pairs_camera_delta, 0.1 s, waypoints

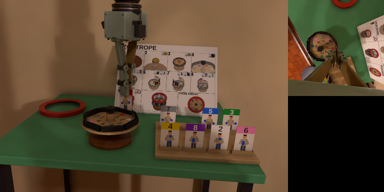R -59 -23 823, -3 95 30, 55 -23 80, 1. Camera 377, 3 -95 -30

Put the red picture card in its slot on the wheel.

position x=+1 y=-7 z=-3 rotation rx=+0.1 ry=+0.0 rz=+0.0 grip=-1
